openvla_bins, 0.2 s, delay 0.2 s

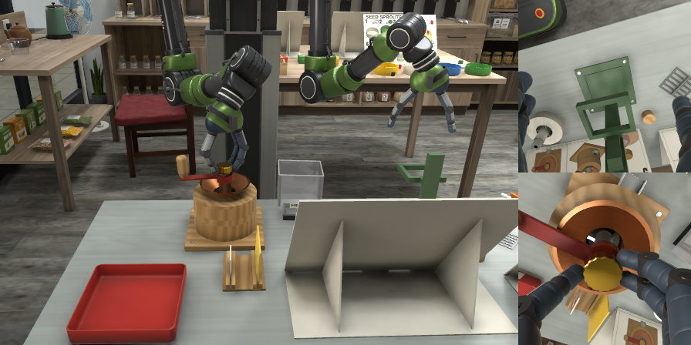R -81 -18 1052, -2 91 42, 82 -23 53, 30, tips 0 -27 146, 12 20 147, -12 20 147. L 417 -125 1136, -1 90 43, 95 14 -27, 126, tips 0 75 145, 12 -74 147, -12 -74 147. Base. Camera 1356, 1 -90 -43

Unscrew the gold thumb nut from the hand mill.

127 128 128 128 126 127 25 128 127 128 128 128 128 128 129 128 128 128 128 128 128 128 255 128 128 128 128 128 128 128 128 128 128 128 128
